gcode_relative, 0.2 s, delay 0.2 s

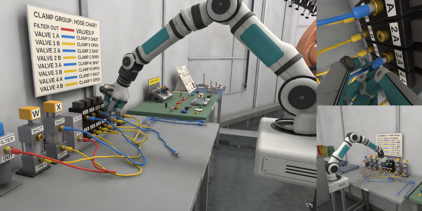R 785 -39 132, 48 5 -87, 36 -92 15, 18, tips 0 -14 147, -20 6 93, 16 21 147, 1 10 148, 12 4 124. Base. Camera 158 806 393, 40 -89 -22, -91 -42 1

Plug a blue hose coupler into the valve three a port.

G91 G1 X0.0 Y0.0 Z0.0 A0.0 B0.0 C0.0 S13.7
M100 (thumb) 0.0 2.5 -0.2
M100 (ring) 1.3 -1.3 -1.5
M100 (base) -0.3 -0.1 0.0
